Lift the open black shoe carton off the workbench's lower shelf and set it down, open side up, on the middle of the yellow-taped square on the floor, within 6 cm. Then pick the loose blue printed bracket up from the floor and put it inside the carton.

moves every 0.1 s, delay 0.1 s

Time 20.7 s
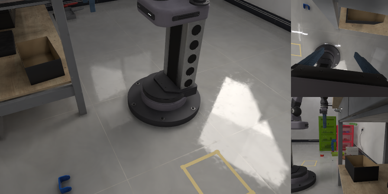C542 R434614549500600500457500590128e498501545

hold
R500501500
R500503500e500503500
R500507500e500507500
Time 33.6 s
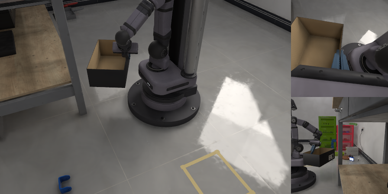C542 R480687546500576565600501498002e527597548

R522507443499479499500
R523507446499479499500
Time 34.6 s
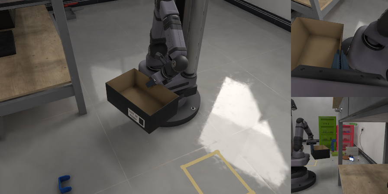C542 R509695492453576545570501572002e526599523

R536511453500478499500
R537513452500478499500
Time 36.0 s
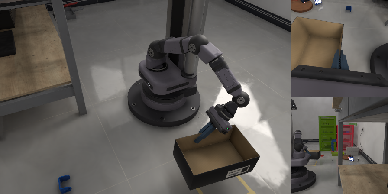C542 R563730426439576480469499595002e564635492

R517541484499491500500
R511538490
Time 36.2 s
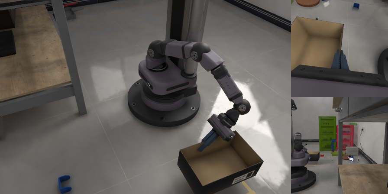C542 R567739422440576475462500592002e567644490

R506534494499497499500
R503526497
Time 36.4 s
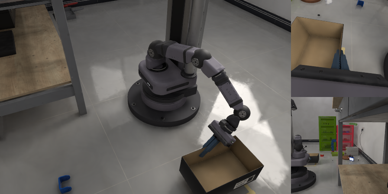C542 R569747420441576474459500591002e569651488

R502518498
R501510499
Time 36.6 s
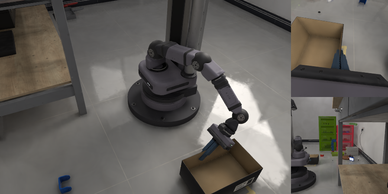C542 R569752420441576473458501591002e569655487

hold
hold
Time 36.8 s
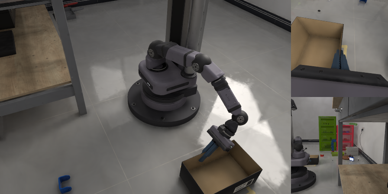C542 R569754420442576472458501591002e570657487

hold
R500503500
R499506499501500500528
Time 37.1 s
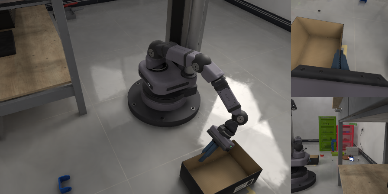C542 R569754420442576472458501591002e570657487

R499505499
hold
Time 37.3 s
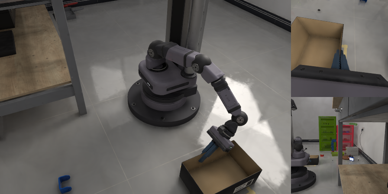C542 R569755419442577473458500591011e569658487

hold
R500499501499500500510
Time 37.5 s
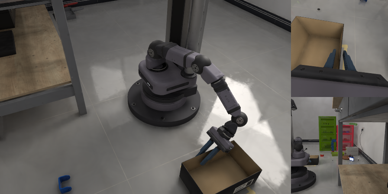C542 R569756419442577473458500591030e569659487

R500490501
R498478500500499501506
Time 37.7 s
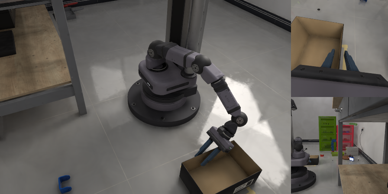C542 R569756419442577473458500591040e569658487

R490470497500498501500
R479467492499498502506
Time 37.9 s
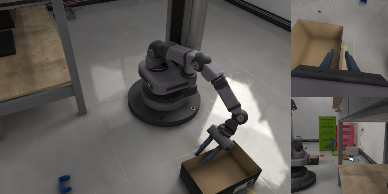C542 R569751420442576472457500590046e569655487

R466467486499498502500
R457472482500498502505
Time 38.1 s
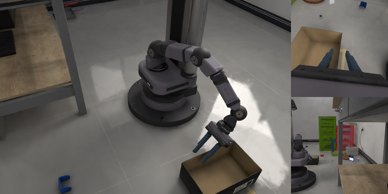C542 R565744418441575470456501590052e566647488

R449479481500498501500
R445486483500498501505
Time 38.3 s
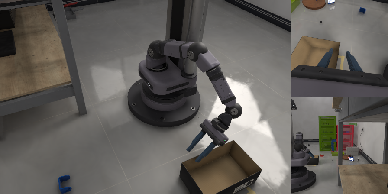C542 R555738414441575469454500589057e561641487

R443492485
R442497486500499500505
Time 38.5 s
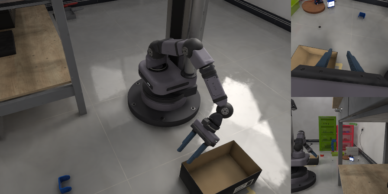C542 R543734410441574468453500588062e555636486

R440501487500499499500
R439503489500499499505
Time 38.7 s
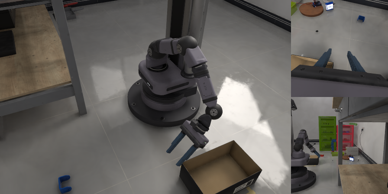C542 R530734407441575468452500588067e548633484

R439506490500500499500
R440508490501500499506
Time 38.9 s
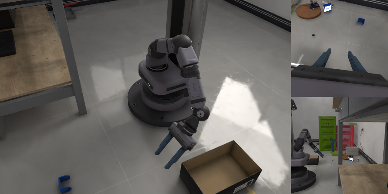C542 R517734405442575468451500587072e541631483

R440508489501499499500
R440508489500499499505
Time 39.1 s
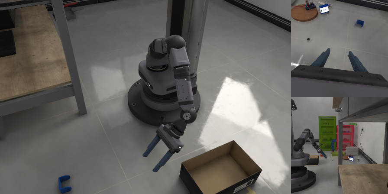C542 R504736403443576468452500587078e534631481

R441510491
R443510493500500500505
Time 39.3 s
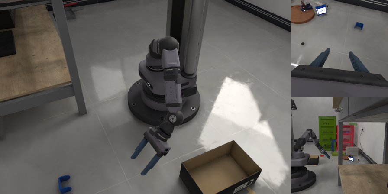C542 R490738400444577468451500587083e526632479

R443510495500499500500
R442510496500499500505
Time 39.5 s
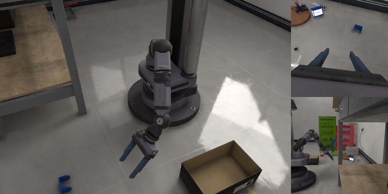C542 R478740399444577468451500587088e519634478

R441510497500499500500
R441510498499498500505
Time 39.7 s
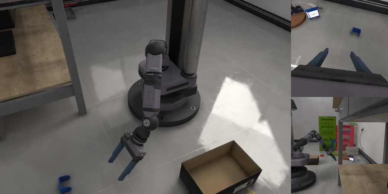C542 R465743398445577468450500587093e512637477

R441511500499497501500
R443511502499497502506
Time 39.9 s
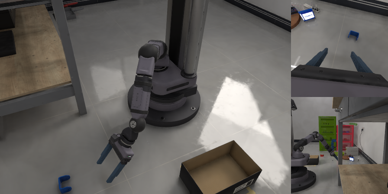C542 R452745398445577467449500586098e505640477

R447510503499496501500
R451508504499496501500
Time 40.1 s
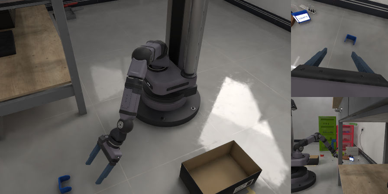C542 R439748398445576466447500585104e498643477

R457507504499496502500
R463507504499496502500
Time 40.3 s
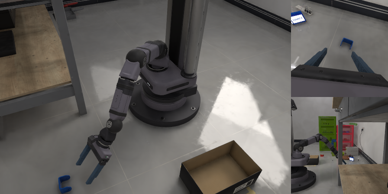C542 R429749399446576464444500583104e492646478

R469506504499496501500
R475505504499497501500
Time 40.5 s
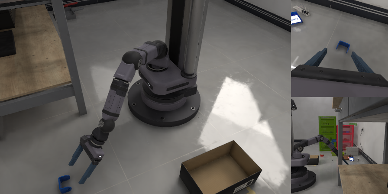C542 R420751400446575462442500581104e487649480

R486503502499498501500
hold
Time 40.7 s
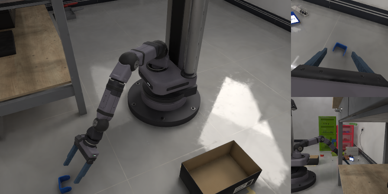C542 R415752401447575460440500580104e484652481

hold
hold
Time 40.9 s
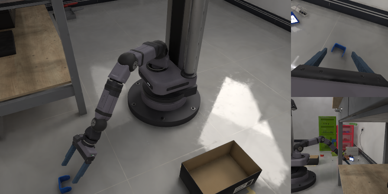C542 R414753402447574459439500579104e483652481

R495508495
R490516490500499500500
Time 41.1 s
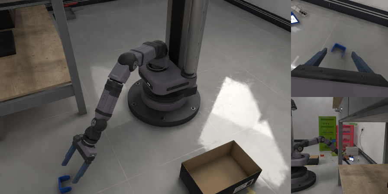C542 R414753402447574459439500579104e483652481

R487521489
R485519488
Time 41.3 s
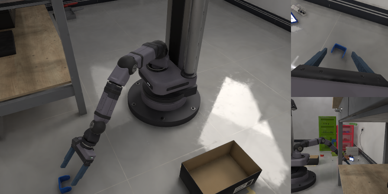C542 R412756400447575459439500579104e482658480

R487518489500499500500
R489514491
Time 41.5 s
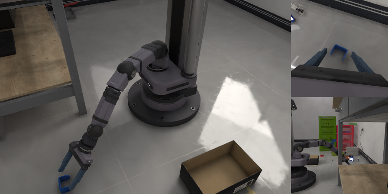C542 R408760397447575459439500579104e481666480

R492510493
R495508496
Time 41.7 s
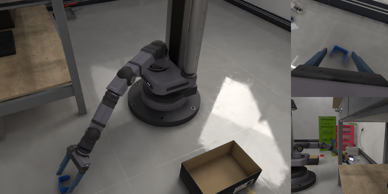C542 R406764395448575459438500578104e480673480

R497504498
hold
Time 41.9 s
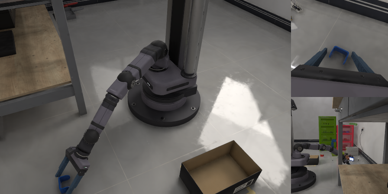C542 R405765394448575459438500578104e480678481

hold
R500500499499500500460
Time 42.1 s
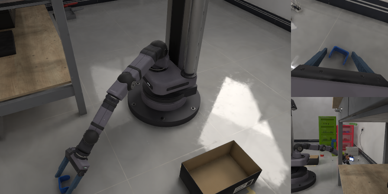C542 R405766394448575459438500578104e480679481

R500500499499500500460
R500500500500500500460
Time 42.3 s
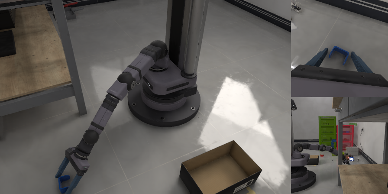C542 R405766394448574458438500578084e480679481

R500500500500500500490
R500498500500500500490
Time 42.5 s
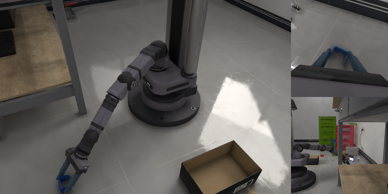C542 R405766394448574458438500578075e480679481

R501490500500500500490
R501480500
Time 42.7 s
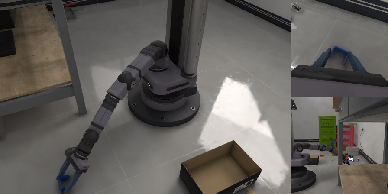C542 R405765394448574458438500578075e480679481

R501472501
R500467501
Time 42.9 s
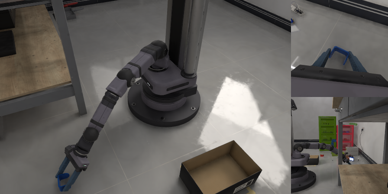C542 R405760394448574458438501578075e480674480

R499466500
R499471500
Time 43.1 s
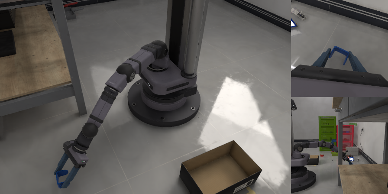C542 R405752394448574458438501578075e480667481

R500483501
hold
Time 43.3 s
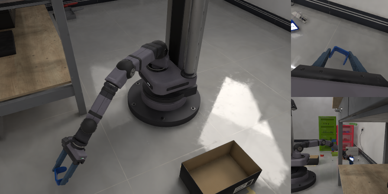C542 R405747394448574458438501578075e480661481

hold
hold
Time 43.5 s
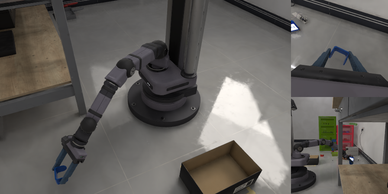C542 R405746394448574458438501578075e480660481

R512497498501499499500
R525494496502497498500
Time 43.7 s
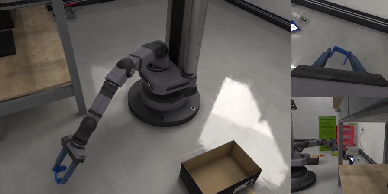C542 R405746394448574458438501578075e480660481

R536491496503496497500
R543491498503496496500
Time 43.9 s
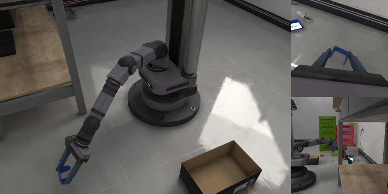C542 R412745393450576458436500577075e482656481

R552489498503495496500
R560490498504494496500
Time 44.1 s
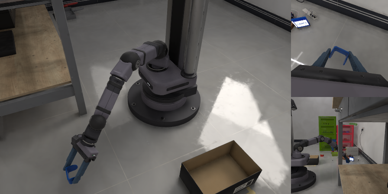C542 R422742392454578458433501574075e486650480

R563490499504493497500
R564490501504493497500
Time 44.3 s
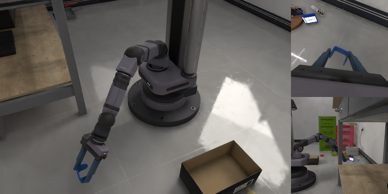C542 R435740392458580458430500571075e491643480

R563490501504492497500
R562490500503492497500
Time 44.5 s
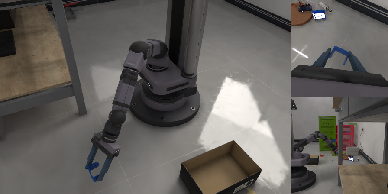C542 R449738392461582457426500567074e497637481

R562491499503492497500
R562493498503492498500
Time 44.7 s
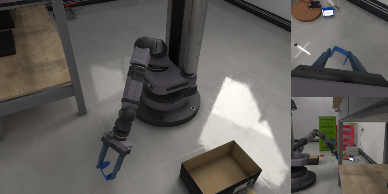C542 R462735392466583457422500562075e503632482

R562494501502492498500
R564495504502492498500
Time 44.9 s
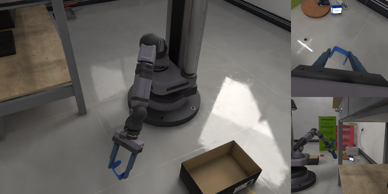C542 R476734391469585457418500558075e508629482

R565493504501492499500
R565492503501492499500
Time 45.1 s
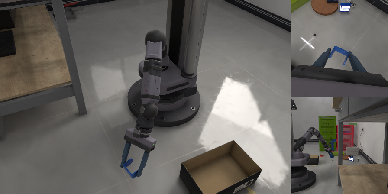C542 R490732392473585456415500553075e514626484

R565492504502492499500
R564495506502492499500
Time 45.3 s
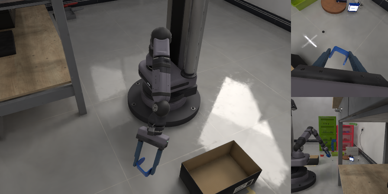C542 R504731393475586455412500548075e520623485

R563496504501492499500
R561497502500491499500
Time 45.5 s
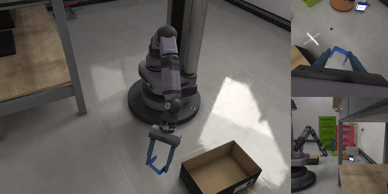C542 R518729394478586454409500542075e526622486

R560497503500491499500
R559498504500490500500
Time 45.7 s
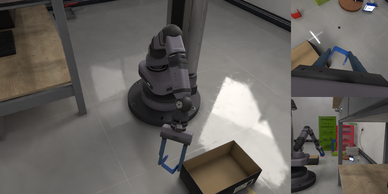C542 R531729394482586453407500536075e531621487

R560500504500490500500
R561504504500490500500
